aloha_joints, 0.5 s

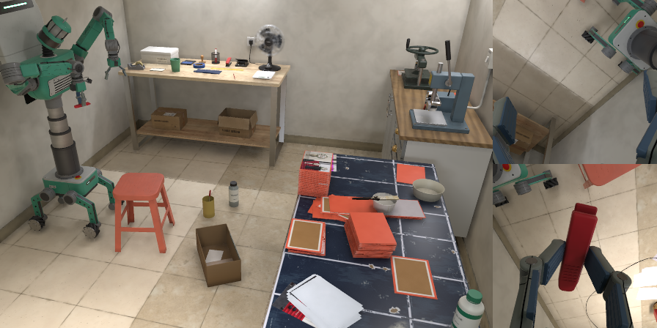R joints 131 51 63 124 -66 -82 6, 390 -262 290, 0 0 -100, 86 -50 0, 23. L joints 150 26 44 119 -44 -62 19, 390 173 317, -1 0 -100, -64 -77 1, 116. Torso joints 300. Base. Camera 1823 -2379 1156, -18 86 -47, 98 21 0
[2.613, 0.451, 0.772, 2.076, -0.771, -1.087, 0.329, 1.00, 2.280, 0.884, 1.101, 2.162, -1.160, -1.429, 0.100, 0.20, 0.300, 0.000, 0.000, 0.000]

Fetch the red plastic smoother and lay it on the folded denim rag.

[2.613, 0.448, 0.773, 2.075, -0.770, -1.087, 0.331, 1.00, 2.280, 0.888, 1.100, 2.162, -1.160, -1.429, 0.097, 0.00, 0.300, 0.001, 0.139, 0.001]
